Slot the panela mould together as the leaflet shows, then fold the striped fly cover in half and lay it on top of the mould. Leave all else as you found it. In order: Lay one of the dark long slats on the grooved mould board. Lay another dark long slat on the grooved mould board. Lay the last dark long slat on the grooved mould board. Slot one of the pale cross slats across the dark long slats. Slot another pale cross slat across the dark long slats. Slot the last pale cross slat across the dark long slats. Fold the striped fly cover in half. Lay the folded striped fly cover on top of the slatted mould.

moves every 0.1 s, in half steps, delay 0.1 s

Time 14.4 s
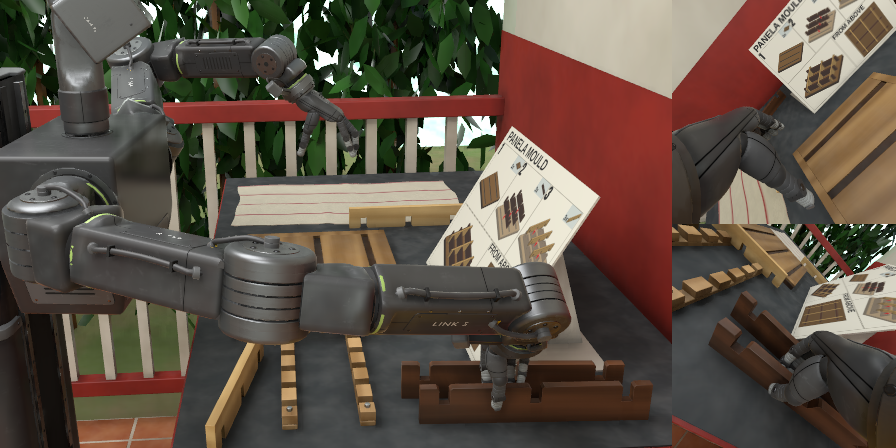C520 R547643475501600500499500600012t513526605i518550605m503550605r490550602l476551592e480588436 L493602624501600500400501506080t513510603i518411604m503411605r489410602l476412586e399564650

Rt500505500i500495500m500495500r500494500l500495500
R497500499t500509497i500496498m500498499
Rt503527488i499488494m500494496r500496498
Rt506541475i499480489m501490494r501493497l501499500
R497498499t507543471i499478488m501489494r501492496l501497499
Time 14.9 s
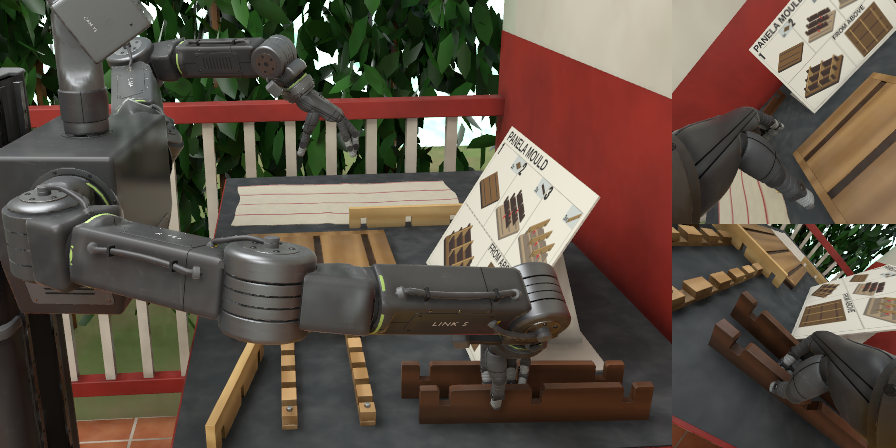C520 R547643475501600500498500600006t513529604i517547605m504548605r489547603l476547592e480588436 L493602624501600500400501506080t513510603i518411604m503411605r489410602l476412586e399564650

R497488499i499477488m501488494
R497476499i499475487e500484500
R497460497t503539473i499473485m499487493r501495498
R497448497
R493438499
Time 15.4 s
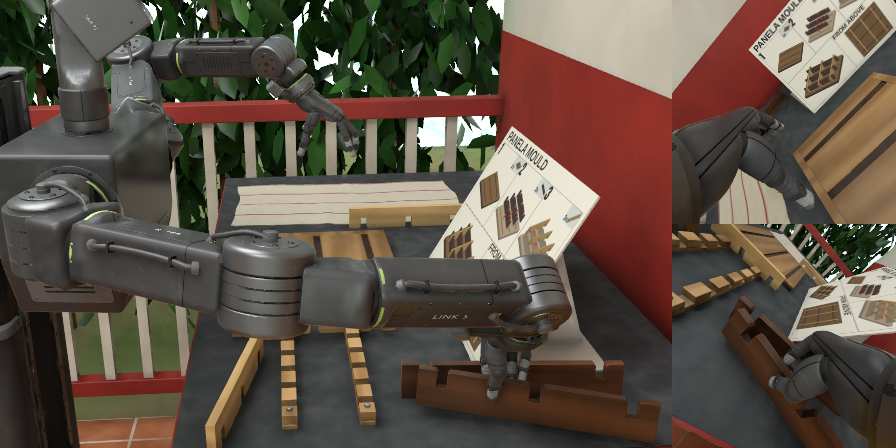C520 R547639475501600500499500600004t517532603i517550606m502547605r489544602l477544591e479586436 L493602624501600500400501506080t513510603i518411604m503411605r489410602l476412586e399563650

R490436502
R487442501
R485450500t500538474i499471484m503489494
R485462500e489474490
R487470500
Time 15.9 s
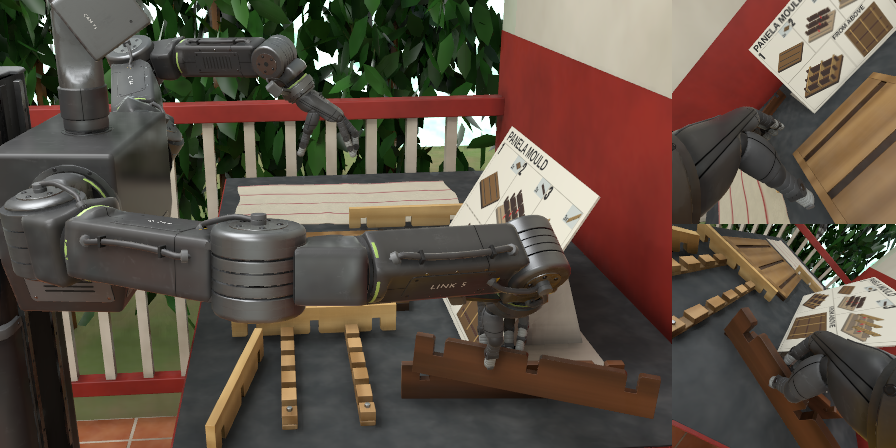C520 R545628475501600500499500600004t517532603i517550606m502546605r490544601l477544591e478580433 L493602624501600500400501506080t513510603i518411604m503411605r489410602l476412586e399563650

R489482501
R493488499
Rt499538475i499471484
hold
hold
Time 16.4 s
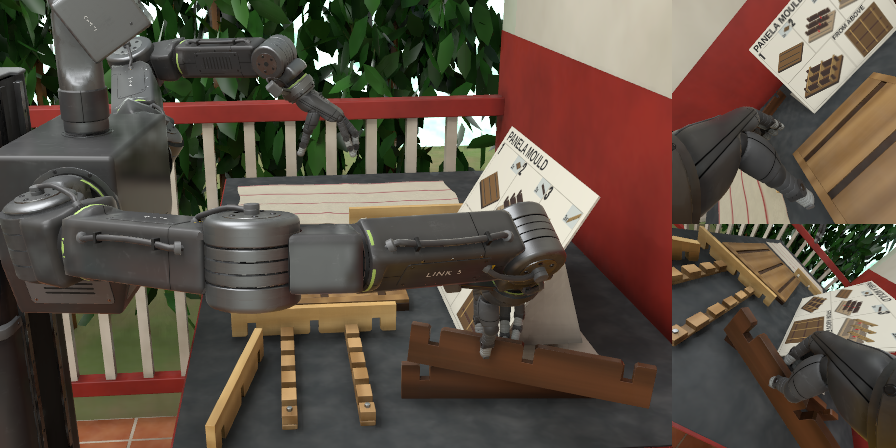C520 R544626475501600500499500600004t516531603i517550606m503547605r490544602l477544591e477578432 L493601624501600500400501506080t513510603i518411604m503411605r489410602l476412586e399564650

R487492500501506497500
R472488502502510495500
R451480503503518492500t498538475
R433474507506524489500
R425468509508530488500
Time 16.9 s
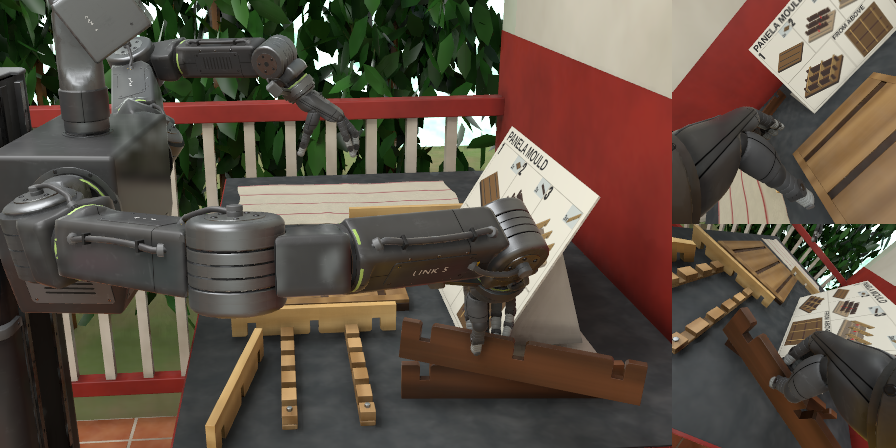C520 R539624476504600501506499600005t516531603i517550606m503547605r490544602l477544591e471576425 L493602624501600500400501506080t513510603i518411604m503411605r489410602l476412586e399564650

R422468512508532488500
R429470513508534488500e426476440
R438474513507534490500t497538475m502488493r501495498
R453480513506534493500
R467488513505534497500
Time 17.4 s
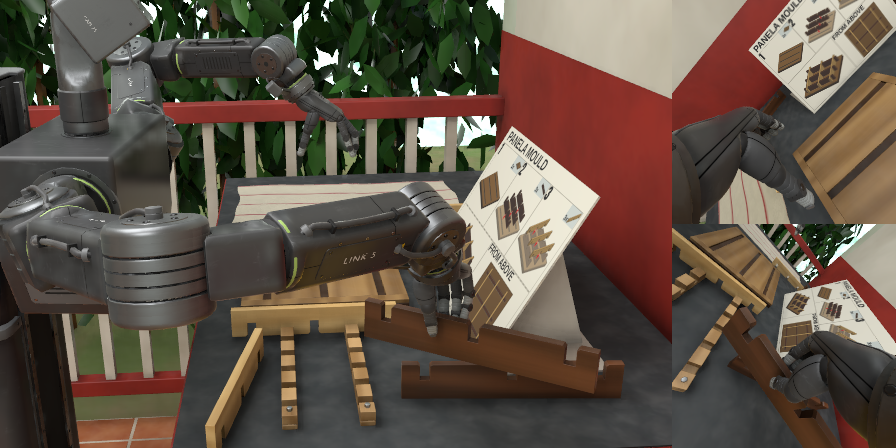C520 R526619479513599503529494596005t515531604i518549606m507547605r490545602l477544591e456572413 L493601624501600500400501506080t513510603i518411604m503411605r489410602l476412586e400564650

R477492513504534498500m497489494
R482494513502534499500
R484492512502534499500
R483494515502534499500i498473485m500488494l502499500
R484494514502534499500e489472501
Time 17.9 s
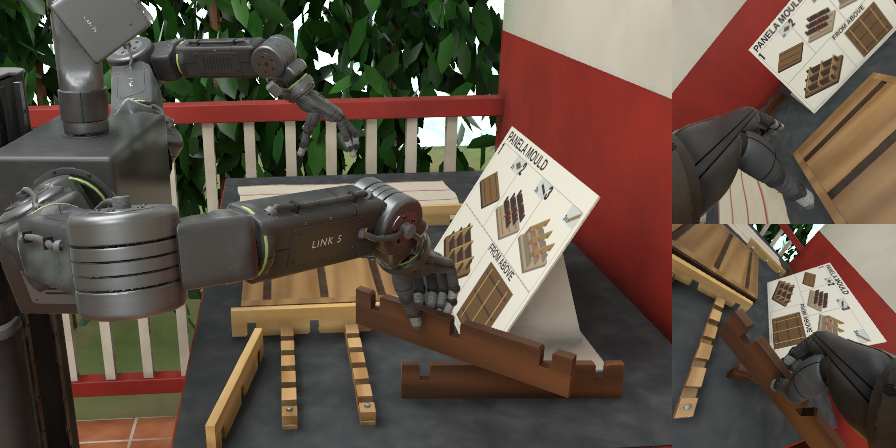C520 R522618481514599501552492585005t513530604i518549606m505547605r490545603l477545591e452569411 L493601624501600500400501506080t513510603i518411604m503411605r489410602l476412586e400564650

R485496516502536499500
R487496515502536499500
R487496515502536499500
R489496514502534499500
R489496514502534499500
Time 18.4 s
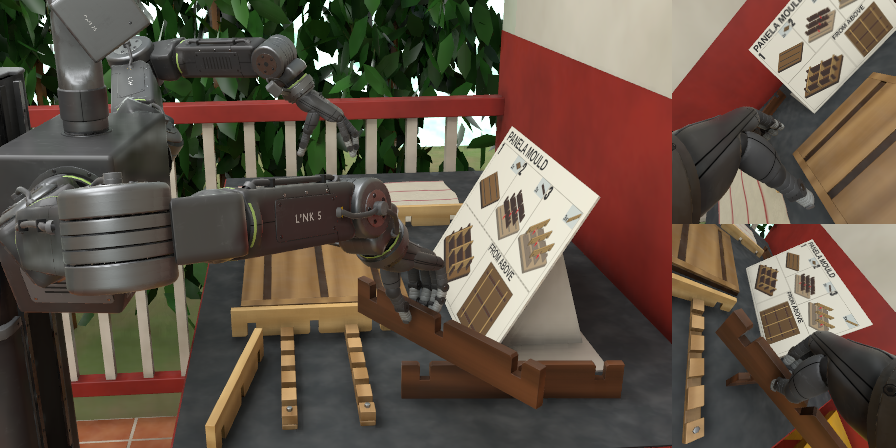C520 R521617484514599499569491572006t513530604i518548605m505547605r490545603l478545591e451564412 L493602624501600500400501506080t513510603i518411604m503411605r489410602l476412586e400564650

R492496515502536499500e507476515
R492496515500536500500
R492496515500536500500
R492496515500536500500
R492496517499536498500
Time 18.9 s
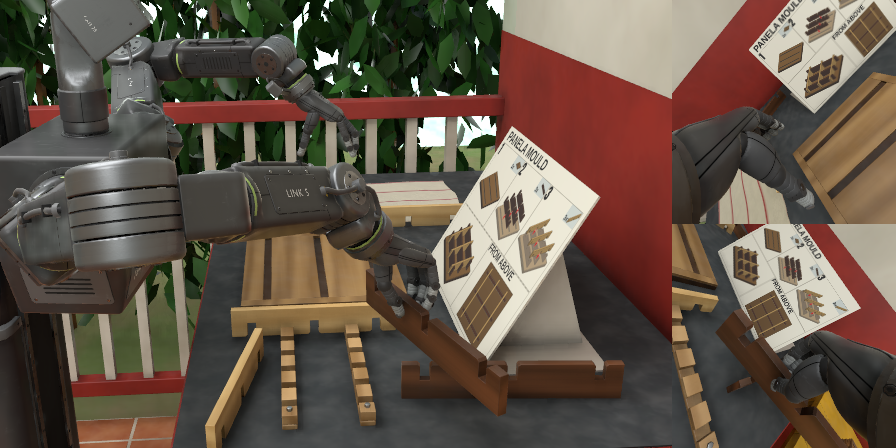C520 R519617487513599496584491553006t513530604i518548605m505547605r490545603l478545591e453560415 L493602624501600500400501506080t513510603i518411604m503411605r489410602l476412586e400564650

R495498518500536500500i498474485r501493496l502498499
R497498517498536501500
R497498517498536501500
R495498518498534501500
R495498518498534501500
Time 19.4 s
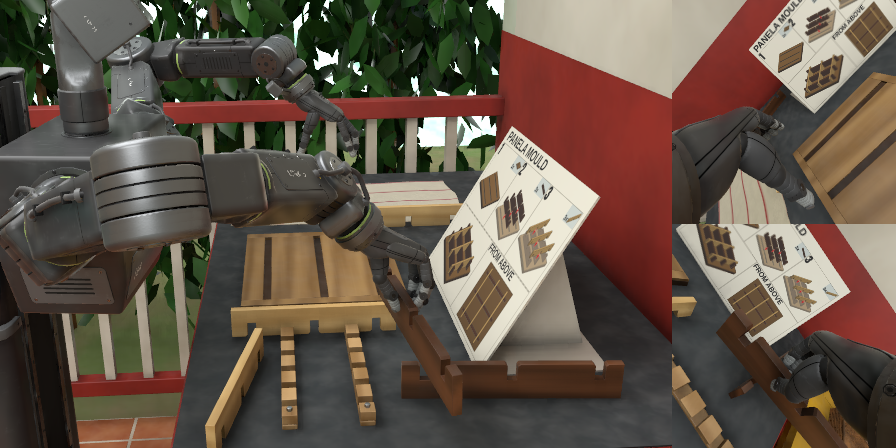C520 R519617490511599493595492531005t513530604i518548605m505547605r490545602l478544591e458557420 L493602624501600500400501506080t513510603i518411604m503411605r489410602l476412586e400564650

R496498515498532501500e528478538
R497498512498528501500
R498498510498522501500
R497498508498516501500t499539475r501494497l500499499
R498498505500512500500
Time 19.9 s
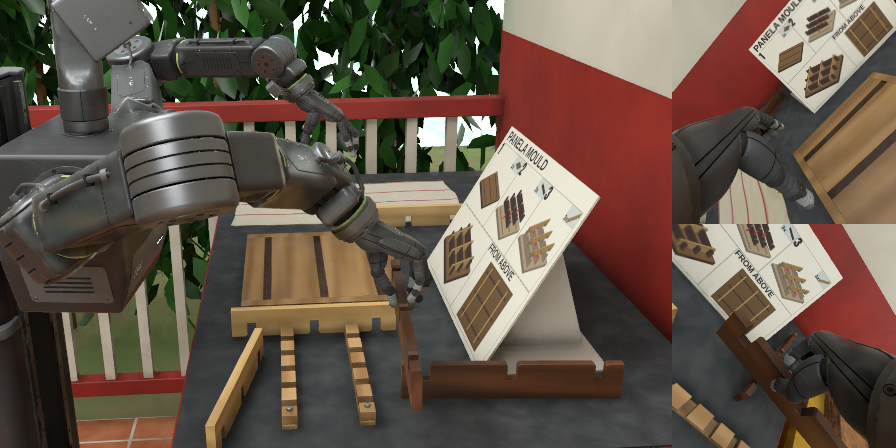C520 R519617493509599490599493514006t513530604i518548605m505547605r490545602l478544591e463553426 L493602624501600500400501506080t513510603i518411604m503411605r489410602l476412586e400564650

R499498503500506500500
hold
hold
hold
B499500503
B497501511
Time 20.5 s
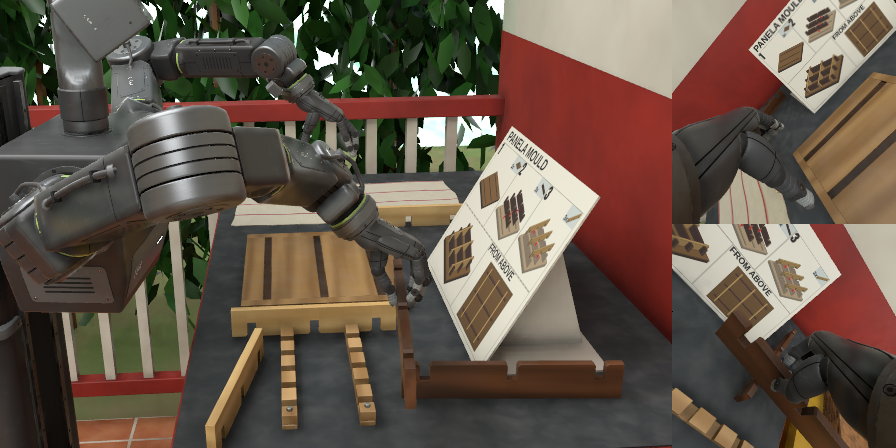C520 R519617494508599490599493511006t513530604i518548605m505547605r490546602l478545591e464553427 L493602625501600500400501505080t513510603i518411604m503411605r489410602l476412586e399564650

B493501524
R496496500 B488502537
B484502549
B482503559
B479503568
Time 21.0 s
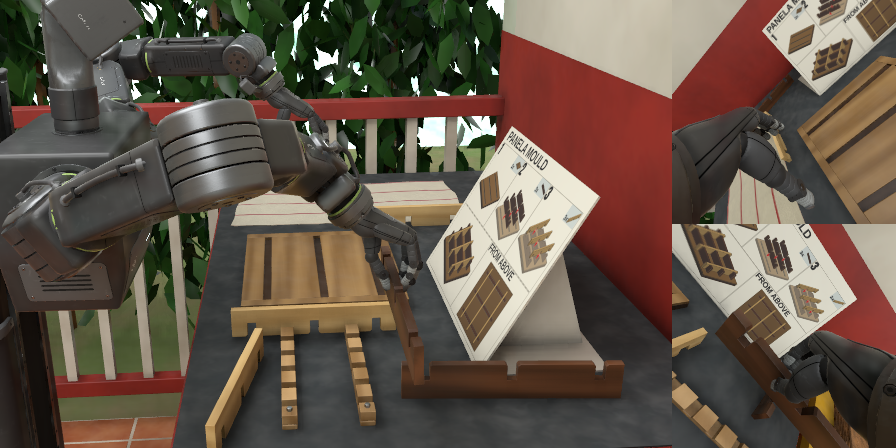C520 R516617512510599491596493525006t513530604i518548605m505547605r490546602l478545591e471553438 L472601638501600500400501491080t513510603i518411604m503411605r489410602l476412586e376563650

B477503575
B475503579
B475503581
B475503581
B476503579
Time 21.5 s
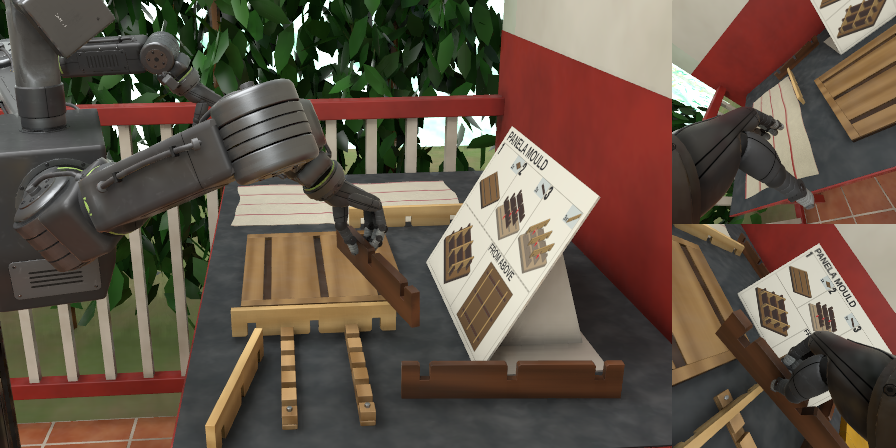C520 R503617547512599494586493551006t513530604i518548605m505547605r490546602l478545591e480553463 L427602656501600500407501464080t513510603i518411604m503411605r489410602l476412586e330564641

B477503574
Rt501539476 B479503567
B482502558
B486502547
B489502536
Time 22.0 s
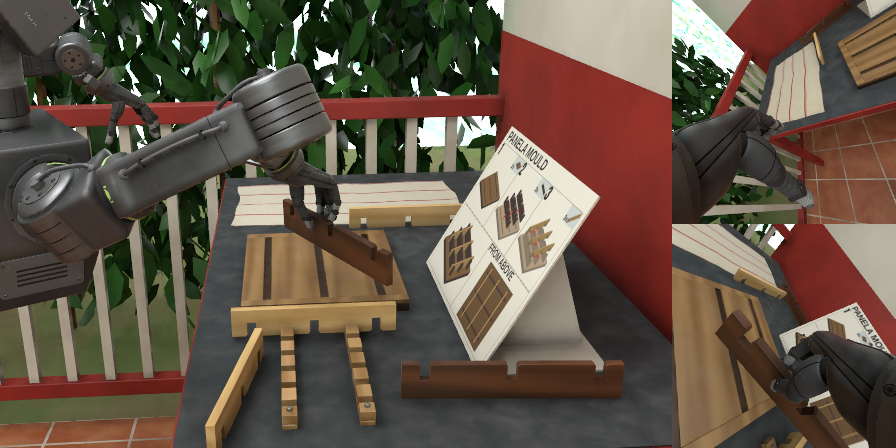C520 R486617571513599497572493569006t513530604i517548605m505547605r490545602l478545591e483553485 L387601660501600500417501444080t513510603i518411604m503411605r489410602l476412586e297564624

B493502523
B497501510
hold
hold
hold
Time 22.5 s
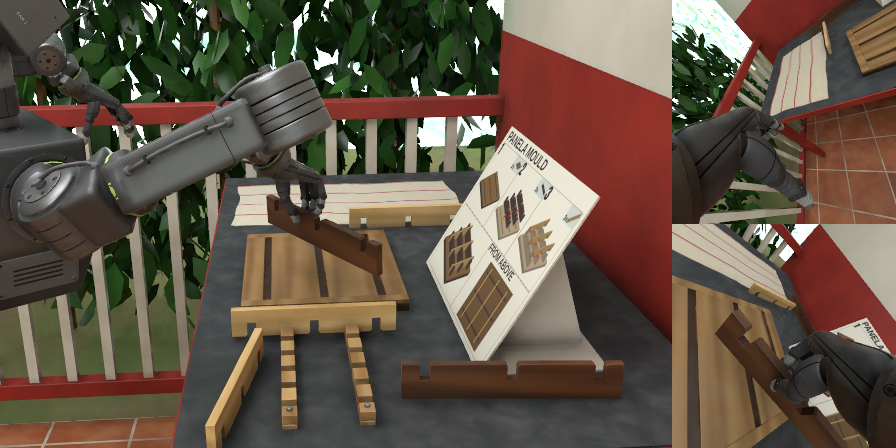C520 R483617576513599497569493572006t513530604i517548605m505547605r490545602l478545591e483553489 L380602660501600500419501441080t513510603i518411604m503411605r489410602l476412586e291564621

hold
hold
hold
hold
R501498502500504500500
R502498508500510500500
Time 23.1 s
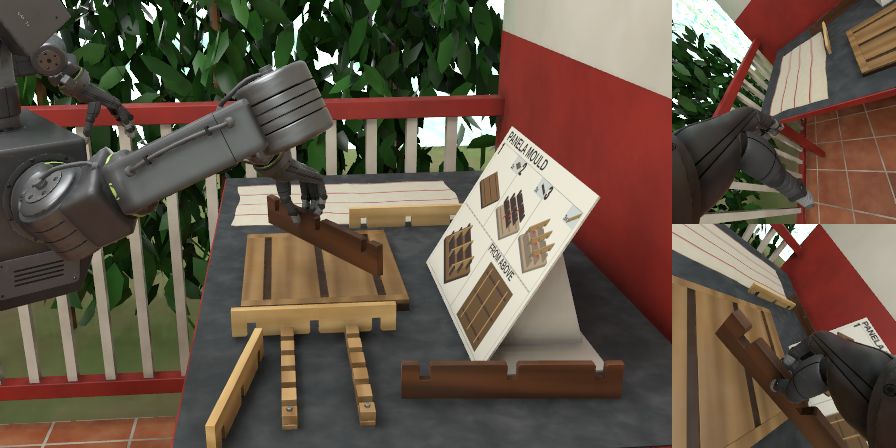C520 R483617576513599497569493572006t513530604i517548605m505547605r490545602l478545591e483553489 L380602660501600500419501441080t513510603i518411604m503411605r489410602l476412586e291564620

R501498517498518501500
R501500526498524501500
R504500531498528501500
R504500533498530501500e483480568
R504502533498532501500e476470571
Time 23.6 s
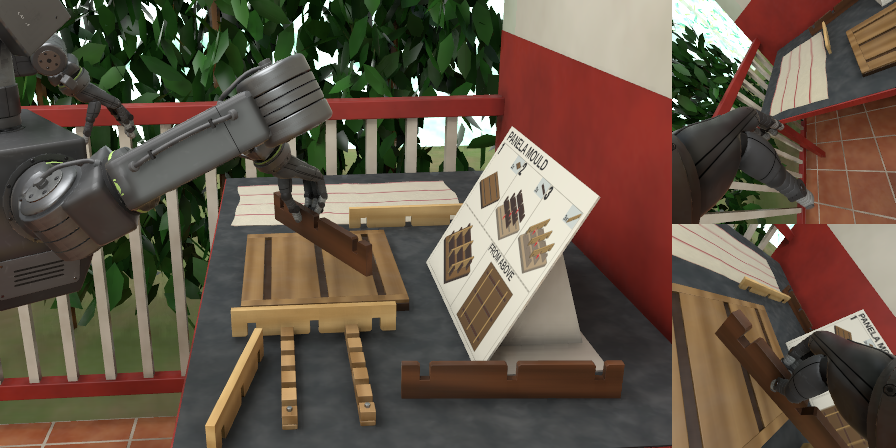C520 R483617581511599494580494560006t513530604i517548605m505547605r490545602l478545591e482552498 L380602660501600500419501441080t513510603i518411604m503411605r489410602l476412586e291564620

R507502534498532501500
R505502535498532501500e470472573
R506502537498530501500e467474572
R507504539498530501500
R508508540498532501500e465486576
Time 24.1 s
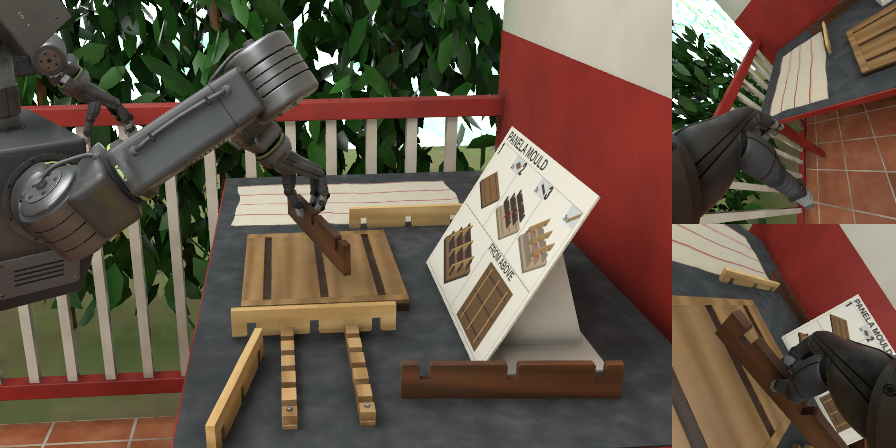C520 R485618589508599490591496540006t513530604i517548605m505547605r490545602l478545591e476546512 L380602660501600500419501441080t513510603i518411604m503411605r489410602l476412586e291563620

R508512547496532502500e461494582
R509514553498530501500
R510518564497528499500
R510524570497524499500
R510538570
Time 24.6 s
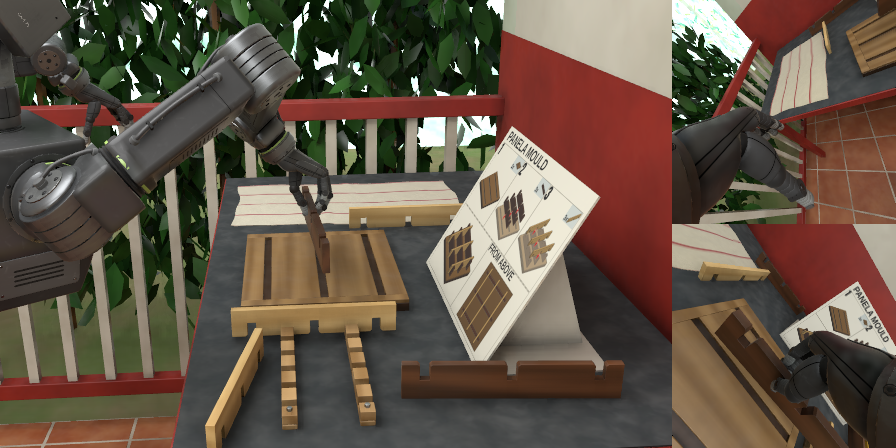C520 R487621599505599487597498523006t513529604i517548605m505547605r490545602l478545591e470548528 L380602660501600500419501441080t513510603i518411604m503411605r489410602l476412586e291564620

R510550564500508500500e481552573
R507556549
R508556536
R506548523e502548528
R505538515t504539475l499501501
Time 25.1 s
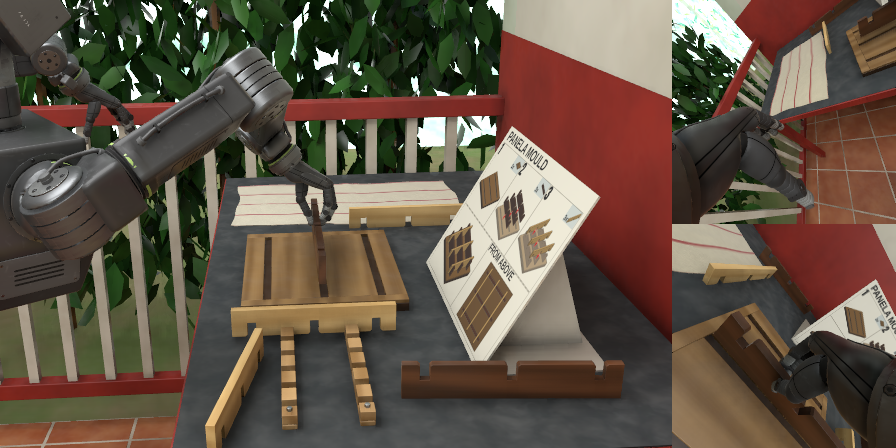C520 R488631609505599486598498519000t509543599i517536600m505547605r490541600l478544590e467558540 L380602660501600500419501441080t513510603i518411604m503411605r489410602l476412586e291564620

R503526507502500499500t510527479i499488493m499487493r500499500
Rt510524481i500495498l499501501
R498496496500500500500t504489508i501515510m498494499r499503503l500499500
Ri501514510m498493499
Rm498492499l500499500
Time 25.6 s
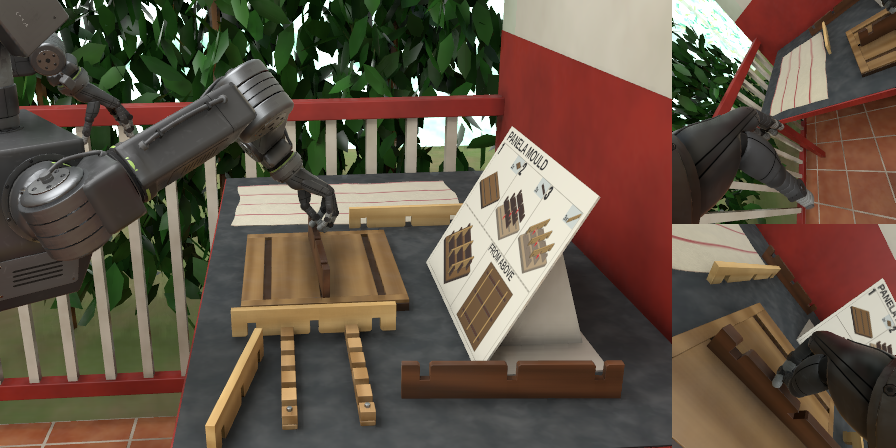C520 R489633610505599487598498519000t508545600i516531599m504549607r490541601l477544591e468560540 L380601660501600500419501441080t513510603i518411604m503411605r489410602l476412586e291564621

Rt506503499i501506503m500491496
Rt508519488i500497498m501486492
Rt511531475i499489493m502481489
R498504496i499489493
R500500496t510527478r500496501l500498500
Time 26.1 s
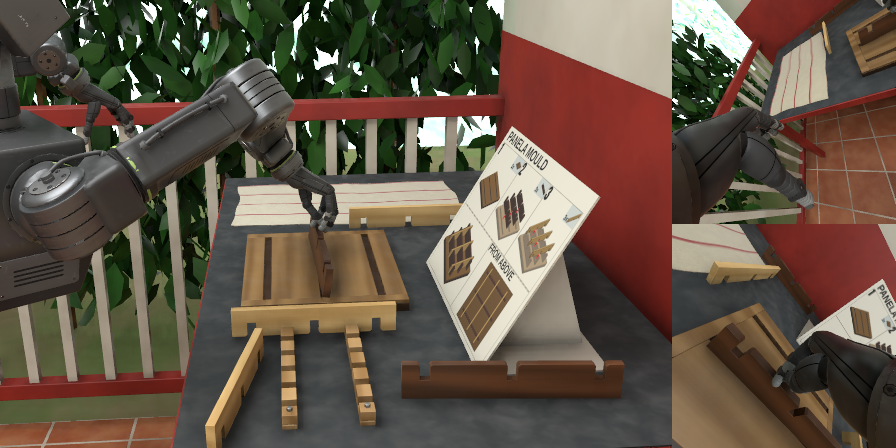C520 R489633611505599486598498519000t508551597i516530599m502550608r490541601l477544591e468560540 L380602660501600500419501441080t513510603i518411604m503411605r489410602l476412586e291564621

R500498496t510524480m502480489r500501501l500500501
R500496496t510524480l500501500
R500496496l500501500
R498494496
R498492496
